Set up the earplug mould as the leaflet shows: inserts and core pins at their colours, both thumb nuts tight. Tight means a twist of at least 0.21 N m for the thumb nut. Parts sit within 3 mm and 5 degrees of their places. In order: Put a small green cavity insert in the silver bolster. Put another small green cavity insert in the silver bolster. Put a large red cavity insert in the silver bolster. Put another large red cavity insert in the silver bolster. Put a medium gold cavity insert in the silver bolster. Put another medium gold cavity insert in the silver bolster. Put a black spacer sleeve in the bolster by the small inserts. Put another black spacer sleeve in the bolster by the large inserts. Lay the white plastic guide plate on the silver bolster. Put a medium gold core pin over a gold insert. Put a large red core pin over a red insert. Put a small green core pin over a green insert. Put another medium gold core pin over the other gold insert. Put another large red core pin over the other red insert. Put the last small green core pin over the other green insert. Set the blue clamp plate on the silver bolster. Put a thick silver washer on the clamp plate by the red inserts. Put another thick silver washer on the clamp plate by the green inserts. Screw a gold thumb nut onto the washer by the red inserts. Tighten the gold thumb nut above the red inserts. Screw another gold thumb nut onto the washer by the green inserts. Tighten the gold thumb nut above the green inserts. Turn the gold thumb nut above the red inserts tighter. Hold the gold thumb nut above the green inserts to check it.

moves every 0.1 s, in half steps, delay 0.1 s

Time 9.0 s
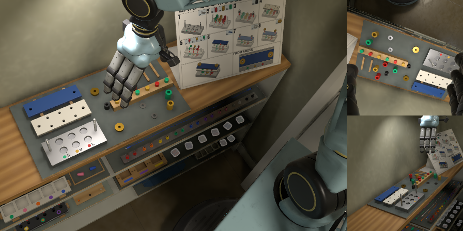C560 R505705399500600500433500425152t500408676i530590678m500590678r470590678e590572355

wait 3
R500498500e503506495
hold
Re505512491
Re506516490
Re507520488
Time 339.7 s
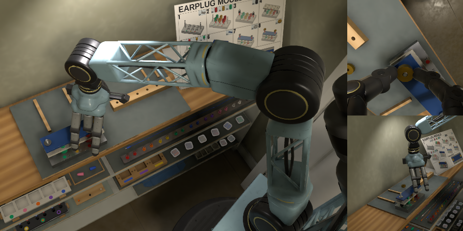C560 R472752389501600500470500405023t500476676i530600675m500522677r470595676e574643353

R501498498500586500500i500499500
R500498500500586500500i500498501
R500500500500586500500
R501500498500586500500i500497501
R501500498500586500500
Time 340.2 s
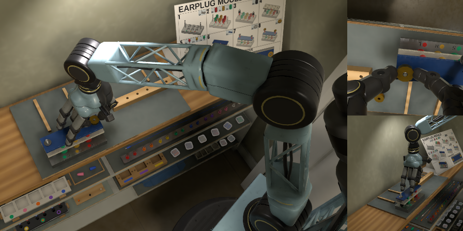C560 R472752389500600500410500457023t500476676i530597676m500522677r470595677e573642350

R501500498500586500500
R500500500500586500500
R500498500500586500500
R501498498500586500500
R501500498500586500500
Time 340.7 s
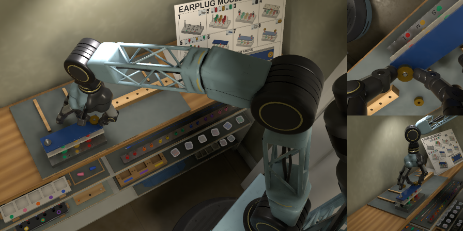C560 R472752388500600500407500536023t500476676i530595676m500522678r470595677e572642347

R500500500500586500500
R500500500500586500500
R500500500500586500500
R500500500500586500500
R500500500500586500500
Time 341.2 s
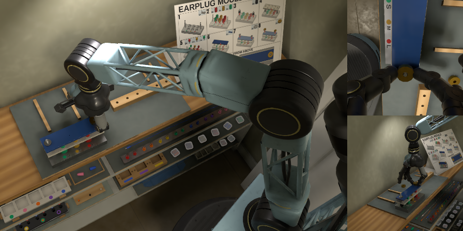C560 R472752388500600500461500592023t500476676i530595676m500522678r470595677e571642344

R500500500500586500500
R500500500500586500500t500508498m500488496
R500500500500586500500
R500500500500586500500t500508497
R500500500500588500500
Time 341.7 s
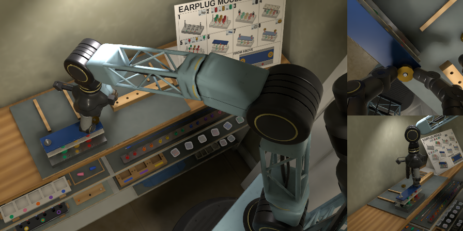C560 R471752389500600500540500591023t500476676i530595676m500522678r470595677e569642341

R500500500500586500500
R500500500500574500500
R500500500500560500500
R500500500500538500500
hold
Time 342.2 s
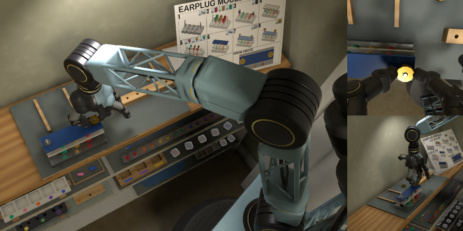C560 R471752389500600500589500546023t500476676i530595676m500522678r470595677e568642339

Rt500509497m500487495
hold
R502500501500500500500
hold
Rt500506498m500491497
Rt500501500m500498500
Rt500499500m500501500
hold
R500500500t500499500m500501500
Rm500501500
Rt500497500m500504500
Rt500494500i500512494m500505500r500512493
